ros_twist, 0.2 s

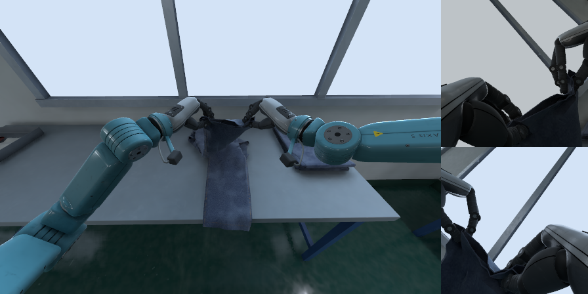R 551 -84 329, 59 50 -64, 56 32 77, 0, tips 14 40 125, 21 52 126, 5 51 126. L 551 39 329, 57 -49 -66, -58 34 -74, 0, tips 18 -44 122, 23 -58 125, 4 -52 123. Base. Head 0 40. Camera 160 0 554, 77 0 -64, 0 -100 0

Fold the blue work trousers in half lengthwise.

right_twist: {linear: {x: -0.077, y: -0.001, z: -0.092}, angular: {x: 0.01, y: -0.04, z: 0.01}}
right_gripper: {position: 0.000}
right_thumb: {thumb_x: 0.000, thumb_y: 0.000, thumb_z: 0.000}
right_index: {index_x: 0.000, index_y: 0.000, index_z: 0.000}
right_middle: {middle_x: 0.000, middle_y: 0.000, middle_z: 0.000}
left_twist: {linear: {x: -0.076, y: -0.002, z: -0.091}, angular: {x: -0.04, y: -0.06, z: 0.04}}
left_gripper: {position: 0.000}
left_thumb: {thumb_x: 0.000, thumb_y: 0.000, thumb_z: 0.000}
left_index: {index_x: 0.000, index_y: 0.000, index_z: 0.000}
left_middle: {middle_x: 0.000, middle_y: 0.000, middle_z: 0.000}
cmd_vel: {linear: {x: 0.000, y: 0.000}, angular: {z: 0.00}}
head: {pan: 0.00, tilt: 0.00}
